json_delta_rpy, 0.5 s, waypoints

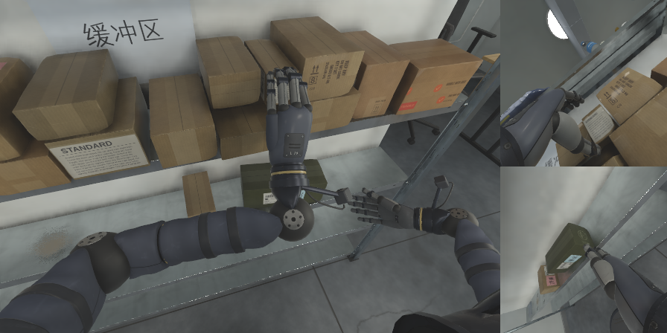R 404 -420 942, 22 97 -9, 74 -22 -64, 29, tips 56 104 74, 27 144 97, 5 153 102, -17 145 97, -40 123 85. L 503 -197 1282, 99 -10 -5, -3 18 -98, 88, tips 15 5 124, 21 -98 125, 4 -98 125, -12 -99 121, -28 -99 105. Head -16 48. Camera 125 -22 1550, 64 -18 -74, -28 -96 0

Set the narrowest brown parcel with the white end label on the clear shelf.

{"right": {"position": {"x": -0.2, "y": 1.1, "z": 0.1}, "rotation": {"roll": -0.5, "pitch": -0.4, "yaw": -0.2}, "thumb": {"thumb_x": 0.2, "thumb_y": 0.3, "thumb_z": 0.2}, "index": {"index_x": 0.1, "index_y": 0.1, "index_z": -0.1}, "middle": {"middle_x": 0.1, "middle_y": 0.2, "middle_z": -0.2}, "ring": {"ring_x": 0.1, "ring_y": 0.1, "ring_z": -0.1}, "little": {"little_x": 0.0, "little_y": -0.5, "little_z": -0.1}}, "left": {"position": {"x": 48.9, "y": -3.6, "z": -2.0}, "rotation": {"roll": -0.1, "pitch": 0.2, "yaw": -0.1}, "grip": 0.90, "thumb": {"thumb_x": 0.0, "thumb_y": -2.5, "thumb_z": 0.0}, "index": {"index_x": 0.0, "index_y": 1.9, "index_z": 0.6}, "middle": {"middle_x": 0.0, "middle_y": 1.9, "middle_z": 0.0}, "ring": {"ring_x": 0.0, "ring_y": 2.1, "ring_z": 0.0}, "little": {"little_x": 0.0, "little_y": -0.2, "little_z": 0.3}}}
